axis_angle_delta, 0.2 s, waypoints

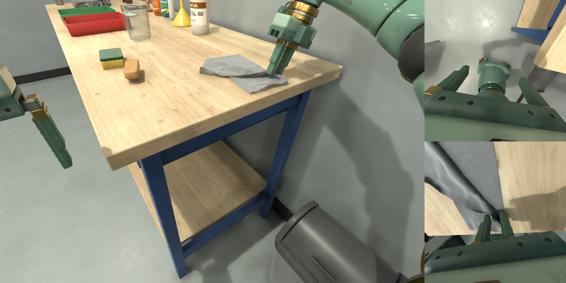R 609 -488 922, 4 34 -94, -13 -93 -34, 20. L 526 68 944, -13 0 -99, 0 -100 0, 110. Camera 257 -48 1137, 63 -42 -65, -56 -83 0

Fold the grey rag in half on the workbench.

right position: -0.2 -1.3 1.1; rotation: -0.59 -0.81 0.01 0.7; gripper: 2.2
left position: 0.0 0.0 0.0
